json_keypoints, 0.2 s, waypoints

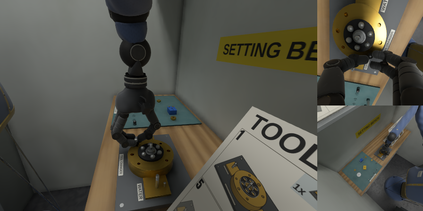R 538 -296 55, 0 0 -100, -99 12 0, 4, tips 0 -15 159, 15 14 161, -15 10 159. Camera 394 -649 328, 49 79 -37, 86 -51 5
{"arm": {"points": [538.0, -295.8, 175.4, 549.9, -297.2, 55.4, 526.0, -294.2, 55.4], "thumb": [0.0, -14.8, 158.7], "index": [15.2, 14.0, 160.9], "middle": [-15.2, 9.7, 159.1]}}

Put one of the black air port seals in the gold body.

{"arm": {"points": [538.0, -295.6, 172.1, 548.3, -296.8, 52.1, 527.9, -294.3, 52.1], "thumb": [0.0, -13.0, 157.1], "index": [15.2, 10.6, 159.3], "middle": [-15.2, 9.8, 159.1]}}
